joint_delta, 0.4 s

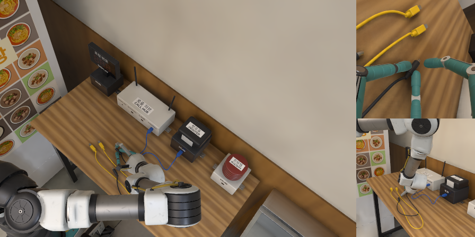R joints -66 121 10 126 77 17 43, 439 -164 16, 29 75 -60, 92 -3 40, 16, tips 0 -14 200, 19 11 200, -6 4 199. Torso joints 367. Base. Camera -18 -569 1335, 48 18 -86, 49 -86 10

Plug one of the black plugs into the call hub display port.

R495541481493540547476498t500505499i500501500m495500502 T498
